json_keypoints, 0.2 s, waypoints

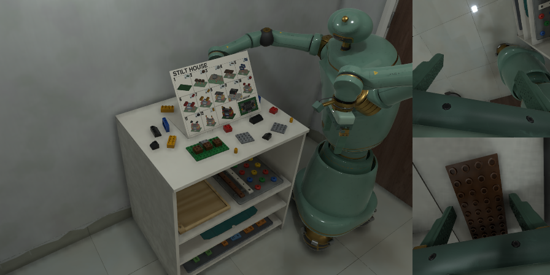R 687 -230 14, 0 0 -100, 49 -87 0, 82. L 327 467 255, 0 0 -100, 0 -100 0, 110. Base. Camera 750 1341 926, -1 -79 -61, -100 0 2
{"right": {"points": [687.4, -229.7, 134.2, 662.3, -185.0, 14.3, 712.0, -274.2, 14.1]}, "left": {"points": [327.3, 466.9, 375.2, 327.3, 401.9, 255.2, 327.2, 531.9, 255.2]}, "base": [0.0, 0.0, 0.000]}

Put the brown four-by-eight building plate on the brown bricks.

{"right": {"points": [687.8, -230.3, 134.5, 672.2, -202.7, 14.6, 702.8, -257.6, 14.4]}, "left": {"points": [327.2, 467.1, 375.1, 327.2, 402.1, 255.1, 327.2, 532.1, 255.1]}}
